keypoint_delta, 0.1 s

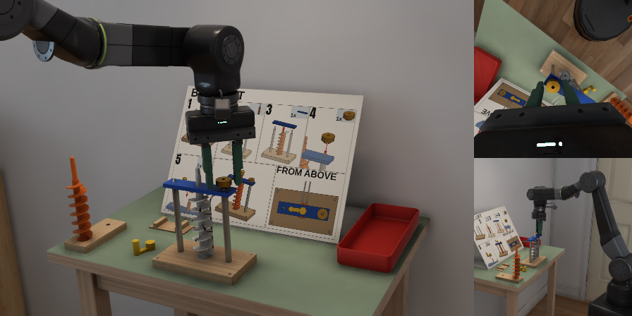R -42 353 990, 0 100 0, -98 0 -19, 38. Camera 531, -2 31 95, 100 5 0

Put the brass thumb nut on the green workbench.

R500500500498500473501500527
